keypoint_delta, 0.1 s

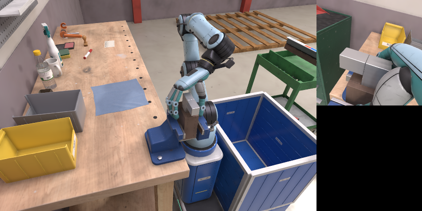R 97 483 550, -2 91 -42, -96 -13 -24, 73, tips 18 10 148, 25 101 149, 5 101 149, -15 101 145, -33 104 130. Camera 639, -1 63 78, 100 2 0

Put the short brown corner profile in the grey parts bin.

R500500500496499499505501501t499502500i500499500m500499500r500499500l500499500
